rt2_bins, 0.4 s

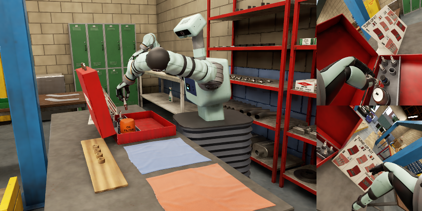R 348 -440 335, 0 0 -100, 100 0 0, 81, tips 13 -10 103, 18 89 104, 3 90 105. L 465 -20 189, -12 -20 -97, -87 49 1, 3, tips 13 -31 104, 17 -45 105, 3 -47 105. Base. Camera 518 1314 448, -17 -96 -22, -98 18 -3

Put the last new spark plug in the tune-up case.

0 128 128 128 128 128 128 0 128 128 128 128 128 128 128 128 128 133 76 118 128 128 124 255 128 128 128 128 128 128 128 128 128 128 128 128
